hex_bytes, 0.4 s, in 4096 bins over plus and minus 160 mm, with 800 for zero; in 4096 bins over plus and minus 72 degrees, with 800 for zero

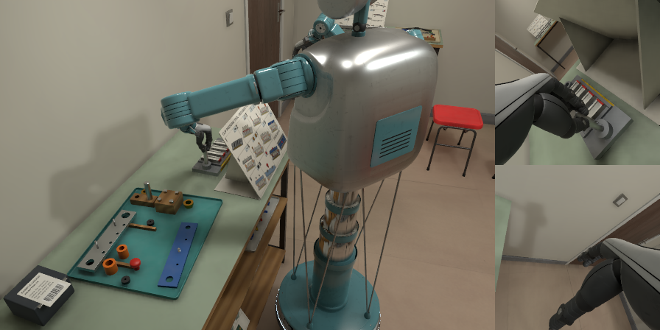R 220 567 1585, 0 100 0, -50 0 87, 96, tips 15 -12 123, 21 106 124, 4 106 125. L -195 781 1264, 1 100 4, -51 4 -86, 5, tips 15 -37 124, 24 -54 125, 7 -60 125. Base. Camera 898, -2 57 82, 100 3 0

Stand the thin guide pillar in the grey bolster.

80080080080080080000080080080080080080080080080080180587B800800800FFF800800800800800800800800800800800800
